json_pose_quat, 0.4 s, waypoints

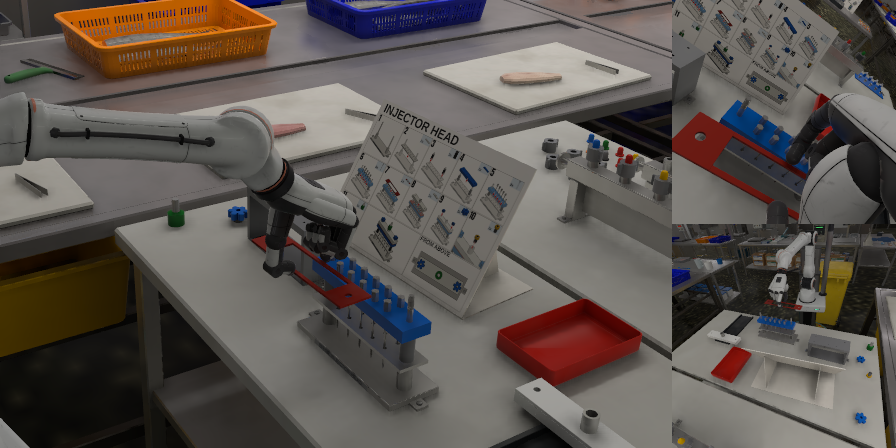R 589 -130 1049, 3 4 -100, 99 -17 2, 30, tips 22 31 156, 23 100 156, 9 64 89, -14 61 80, -31 59 72. Base. Camera -304 -1089 1811, 62 63 -46, 72 -69 4
{"arm": {"position": [0.589, -0.130, 1.049], "rotation": [0.006, -0.764, -0.645, -0.023], "gripper": 0.030, "thumb": [0.022, 0.031, 0.156], "index": [0.023, 0.100, 0.156], "middle": [0.009, 0.064, 0.089], "ring": [-0.014, 0.061, 0.080], "little": [-0.031, 0.059, 0.072]}, "base": [0.000, 0.000, 0.000]}

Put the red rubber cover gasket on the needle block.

{"arm": {"position": [0.693, -0.166, 1.051], "gripper": 0.015, "thumb": [0.022, 0.039, 0.153], "index": [0.025, 0.092, 0.153], "ring": [-0.015, 0.061, 0.080], "little": [-0.030, 0.059, 0.073]}}
